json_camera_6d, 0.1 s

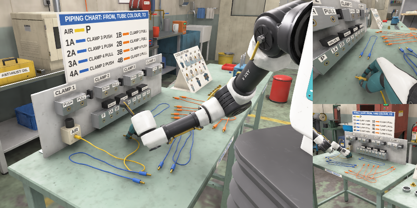R -112 134 1019, -56 60 57, 47 -33 81, 0, tips 16 35 124, 16 57 126, 7 45 65, -10 43 57, -22 41 52. Base. Camera 528, 1 -92 -38
{"arm": {"position": [-0.112, 0.134, 1.019], "rotation": [-0.680, -0.727, 0.100, 0.475, -0.333, 0.815], "gripper": 0.000, "thumb": [0.016, 0.035, 0.124], "index": [0.016, 0.057, 0.126], "middle": [0.007, 0.045, 0.065], "ring": [-0.010, 0.043, 0.057], "little": [-0.022, 0.041, 0.052]}, "base": [0.000, 0.000, 0.000]}

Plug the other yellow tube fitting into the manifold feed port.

{"arm": {"position": [-0.114, 0.134, 1.019], "rotation": [-0.680, -0.727, 0.099, 0.475, -0.332, 0.815], "gripper": 0.000, "thumb": [0.017, 0.042, 0.122], "index": [0.017, 0.050, 0.124], "middle": [0.006, 0.045, 0.064], "ring": [-0.010, 0.043, 0.057], "little": [-0.021, 0.042, 0.051]}, "base": [0.000, 0.000, 0.000]}
